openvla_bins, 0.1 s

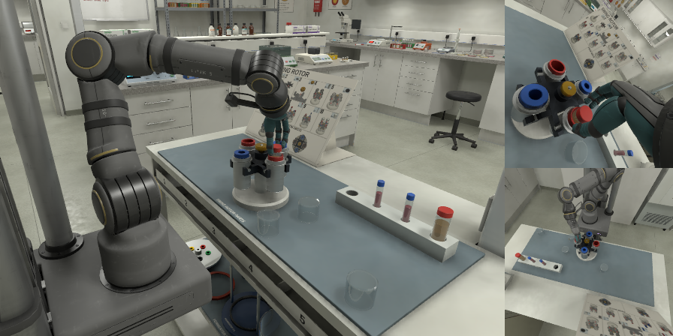R 54 -50 811, -2 90 43, 43 -38 82, 41, tips 13 12 104, 18 66 106, 4 67 105. Base. Camera 462, 1 -91 -42

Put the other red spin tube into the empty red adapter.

133 122 122 128 132 130 132 128 128 128 128 128 128 128 128 128 128 128 128
